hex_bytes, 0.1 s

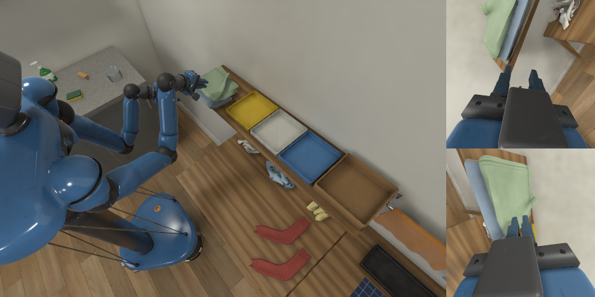R -149 689 804, 53 60 61, 47 -80 38, 10. L -303 786 846, 80 48 35, -28 82 -49, 41. Base. Camera 1138, -7 84 54, 100 9 0

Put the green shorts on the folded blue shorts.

83985E88D8577C7803E477EB86F8067B97CE7A4919800800800
